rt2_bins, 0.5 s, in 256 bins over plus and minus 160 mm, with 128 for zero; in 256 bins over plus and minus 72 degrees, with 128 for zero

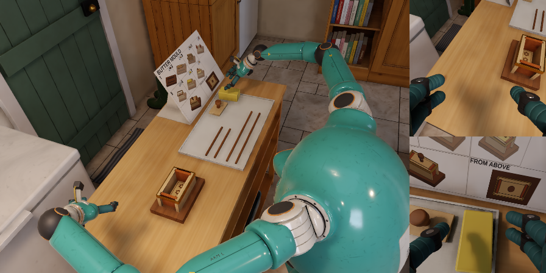R 651 -499 929, 64 16 -75, 36 -93 11, 70, tips 0 -44 146, 12 42 146, -12 43 146. L 568 390 1058, 36 -61 -70, -87 -50 0, 81, tips 0 49 145, 12 -49 147, -12 -49 147. Base. Camera -61 648 1855, 44 -57 -69, -83 -56 -7

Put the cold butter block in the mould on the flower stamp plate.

0 125 127 90 129 129 127 113 128 128 128 128 128 128 128 128 128 128 128 128 128 128 128 91 128 128 128 128 128 128 128 128 128 128 128 128
